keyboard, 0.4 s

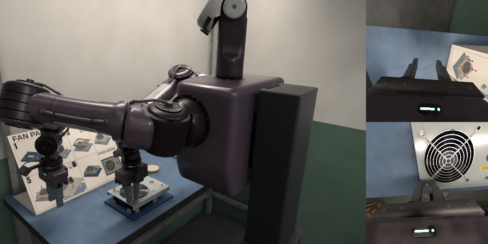R -164 551 872, 1 100 0, 64 0 77, 22. L -416 540 828, 0 100 0, -77 0 64, 45. Base. Camera 622, 1 29 96, 100 -3 0

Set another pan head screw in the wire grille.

R> d8 r26 w13
